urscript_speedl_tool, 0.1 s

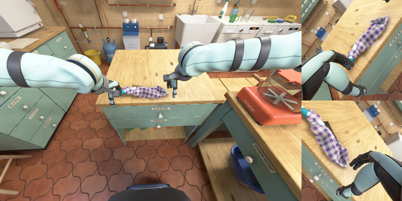R 102 326 336, 2 99 -14, -14 14 98, 58, tips 13 4 105, 18 74 105, 4 74 105. L -142 329 283, -1 100 -7, -12 -7 -99, 54, tips 13 -6 105, 17 -72 106, 3 -73 106. Base. Head -3 34. Camera 1244, 1 76 64, 100 -1 0

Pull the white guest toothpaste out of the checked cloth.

speedl(in_tool([0.000, 0.000, 0.000, 0.00, 0.00, 0.00]), a=5) # right
rq_move(70) # right
set_thumb([0.000, 0.000, 0.000]) # right
set_index([0.000, 0.000, 0.000]) # right
set_middle([0.000, 0.000, 0.000]) # right
speedl(in_tool([0.000, 0.000, 0.000, 0.00, 0.00, 0.00]), a=5) # left
rq_move(83) # left
set_thumb([0.000, 0.000, 0.000]) # left
set_index([0.000, 0.000, 0.000]) # left
set_middle([0.000, 0.000, 0.000]) # left
set_base([0.208, 0.083, 0.00])
set_head([0.00, 0.00])
